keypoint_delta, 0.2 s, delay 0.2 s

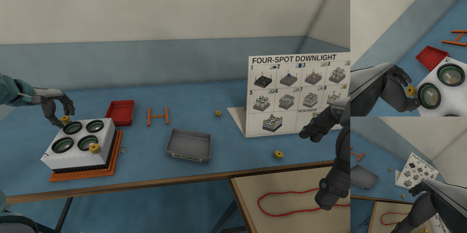R 208 189 116, 0 100 0, 46 0 89, 96, tips 15 -12 123, 21 106 124, 4 106 125. L -367 321 356, 0 100 0, 7 0 -100, 46, tips 15 -17 124, 22 -78 125, 4 -78 125. Base. Camera 439, 0 66 75, 100 0 0

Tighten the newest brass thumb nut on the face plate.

L499500504500500495499500504t500503500i500499500m500499500 B500500500
